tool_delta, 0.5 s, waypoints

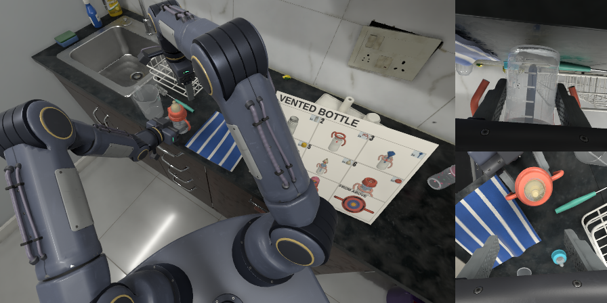R -140 506 548, 2 100 3, -50 -2 87, 79. L -184 665 537, 49 37 79, -85 0 53, 56. Base. Head -23 59. Camera 715, 0 86 51, 100 0 0

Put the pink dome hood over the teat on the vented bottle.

R313460490492485440500 L500500500500500500490 B500500500 E501500
